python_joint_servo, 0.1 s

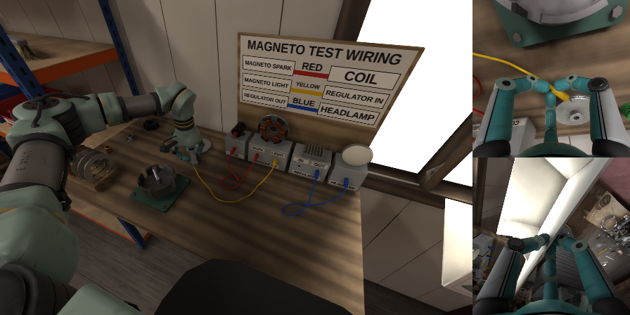R joints 157 64 -134 80 -128 148 -50, 389 -523 323, 0 0 -100, -100 2 0, 0, tips 0 -11 146, 4 2 146, -5 2 145. L joints 92 56 -98 88 -120 100 108, 523 379 21, 0 0 -100, -29 96 0, 9, tips 0 13 132, 10 -6 130, -11 -7 132. Torso joints 304. Base. Head 23 42. Camera 103 32 506, 69 29 -67, 38 -92 0
right.servo_j([2.733, 1.117, -2.342, 1.388, -2.238, 2.575, -0.865])
right.gripper.move(0.000)
right.move_thumb(0.000, -0.011, 0.146)
right.move_index(0.004, 0.002, 0.146)
right.move_middle(-0.005, 0.002, 0.145)
left.servo_j([1.604, 0.975, -1.717, 1.542, -2.087, 1.743, 1.892])
left.gripper.move(0.009)
left.move_thumb(0.000, 0.013, 0.132)
left.move_index(0.010, -0.006, 0.130)
left.move_middle(-0.011, -0.007, 0.132)
torso.move(0.304)
base.move(0.000, 0.000, 0.000)
head.move(0.395, 0.728)

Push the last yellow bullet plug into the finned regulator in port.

right.servo_j([2.734, 1.117, -2.341, 1.388, -2.238, 2.575, -0.864])
right.gripper.move(0.034)
right.move_thumb(0.000, 0.015, 0.129)
right.move_index(-0.027, -0.016, 0.116)
right.move_middle(0.026, -0.015, 0.116)
left.servo_j([1.642, 0.968, -1.718, 1.548, -2.086, 1.786, 1.882])
left.gripper.move(0.000)
left.move_thumb(0.000, 0.012, 0.131)
left.move_index(0.010, -0.005, 0.130)
left.move_middle(-0.008, -0.004, 0.130)
head.move(0.393, 0.727)
